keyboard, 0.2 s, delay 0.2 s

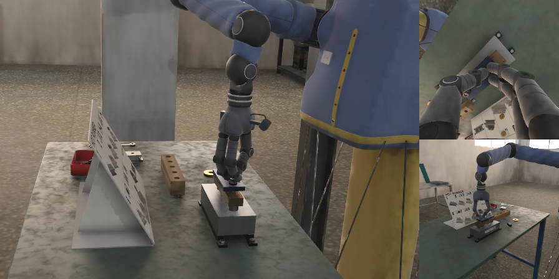R 86 447 1212, 0 100 0, -59 0 -81, 0, tips 0 -13 176, 15 4 175, -15 10 177. Base. Camera 604, 2 29 96, 100 -5 0

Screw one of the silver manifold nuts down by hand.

> z18 index 0 1 0
